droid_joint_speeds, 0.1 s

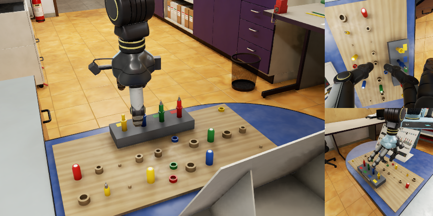R joints 7 38 -13 109 12 30 24, 675 -202 154, 6 -5 -100, 62 -78 8, 27, tips 0 -26 176, 30 123 158, 0 24 178, -30 124 157. Torso joints 530. Camera 254 378 566, 44 -75 -49, -87 -49 -3

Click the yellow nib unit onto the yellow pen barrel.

[-0.47, -0.07, -0.18, 0.16, 0.06, -0.05, 0.58, 0.82, 0.000, 0.000, 0.000, 0.000, 0.000, 0.000, 0.000, 0.000, 0.000, 0.000, 0.000, 0.000, 0.000]
